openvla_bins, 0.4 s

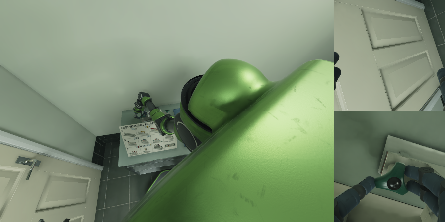R -237 52 1031, 0 57 82, 81 -49 34, 39, tips 0 -27 145, 12 28 147, -12 31 147. L -571 597 568, -65 18 74, 65 63 42, 126, tips 0 75 145, 12 -74 147, -12 -74 147. Base. Head -52 55. Camera 992, 0 -57 -82

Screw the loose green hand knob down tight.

128 128 128 128 128 128 100 128 122 128 128 134 127 128 132 127 128 128 128 128 128 128 255 128 128 128 128 128 128 128 128 128 128 128 128 128 128
